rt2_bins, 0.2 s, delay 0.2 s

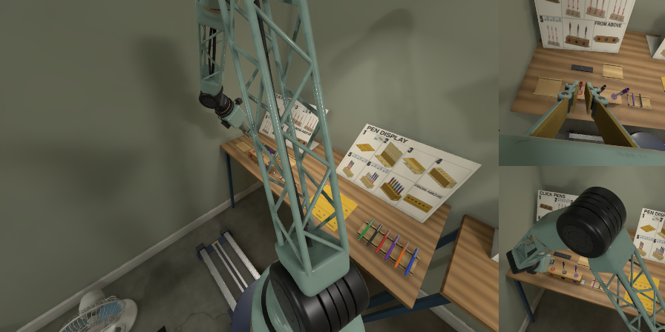R 671 -362 185, 0 -61 -79, -100 0 0, 16. Camera 45 158 684, 58 -47 -67, -63 -78 0

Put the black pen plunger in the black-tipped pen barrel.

0 103 126 129 152 127 128 232
